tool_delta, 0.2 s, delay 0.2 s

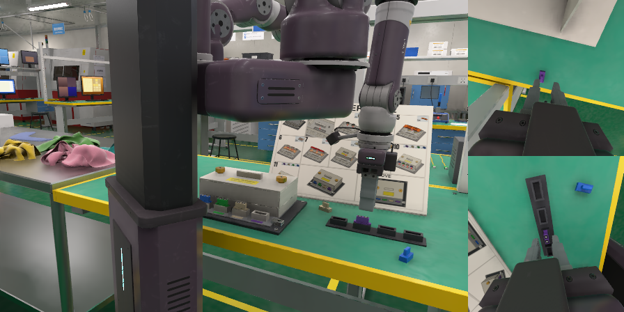R 295 241 673, 0 100 0, -46 0 -89, 26. L 299 240 1152, -1 100 0, -92 -1 38, 26. Base. Camera 308, 0 21 98, 100 -2 0

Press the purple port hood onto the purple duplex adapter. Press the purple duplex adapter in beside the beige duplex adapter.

R500500500500500500500 L502490509501499500500 B500500500
